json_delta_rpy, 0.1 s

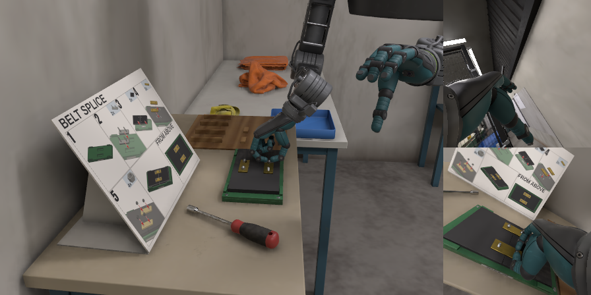R 432 -46 22, 6 8 -99, 71 -70 -1, 0, tips 18 35 106, 20 55 108, 7 45 62, -10 43 56. L 538 325 299, 79 22 -57, -55 -15 -82, 96, tips 15 12 123, 21 -106 124, 4 -106 125, -13 -107 122. Base. Camera 1045 698 479, -49 -78 -39, -84 54 -2

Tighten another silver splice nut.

{"right": {"position": {"x": -0.7, "y": 0.5, "z": -0.2}, "rotation": {"roll": 0.3, "pitch": 0.2, "yaw": -0.2}}}
